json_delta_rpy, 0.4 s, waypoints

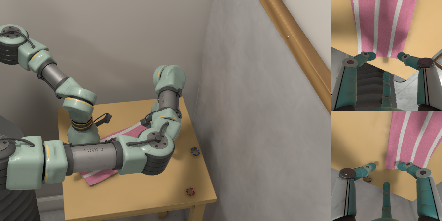R 581 -329 73, 0 0 -100, 69 72 0, 57, tips 0 -37 147, 32 18 147, -32 18 147. L 358 -190 72, 0 -2 -100, 28 -96 2, 56, tips 0 36 147, 31 -18 147, -31 -18 146. Camera -313 -823 1204, 62 34 -71, 54 -84 7

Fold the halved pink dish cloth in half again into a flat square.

{"right": {"position": {"x": -112.5, "y": 33.7, "z": -24.2}, "rotation": {"roll": 0.2, "pitch": 0.1, "yaw": 21.0}, "thumb": {"thumb_x": 0.0, "thumb_y": 0.0, "thumb_z": 0.2}, "index": {"index_x": 0.0, "index_y": -0.1, "index_z": 0.1}, "middle": {"middle_x": 0.2, "middle_y": -0.2, "middle_z": 0.0}}, "left": {"position": {"x": 149.4, "y": 36.9, "z": -22.5}, "rotation": {"roll": 1.2, "pitch": -0.3, "yaw": 21.1}, "thumb": {"thumb_x": 0.0, "thumb_y": -0.1, "thumb_z": 0.0}, "index": {"index_x": -0.1, "index_y": 0.0, "index_z": 0.1}, "middle": {"middle_x": 0.0, "middle_y": -0.1, "middle_z": -0.1}}}
